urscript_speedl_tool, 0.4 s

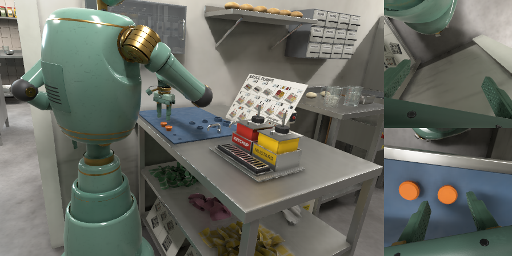R -125 369 1269, 0 100 0, -75 0 66, 56. L -532 561 1263, -1 100 2, -99 -1 17, 110. Base. Camera 1271, 2 32 95, 100 -5 0

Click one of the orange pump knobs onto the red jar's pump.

speedl(in_tool([0.003, 0.000, 0.023, 0.00, 0.00, 0.00]), a=5) # right
rq_move(126) # right
speedl(in_tool([0.000, 0.000, 0.000, 0.00, 0.00, 0.00]), a=5) # left
rq_move(0) # left
set_base([0.000, 0.000, 0.000])
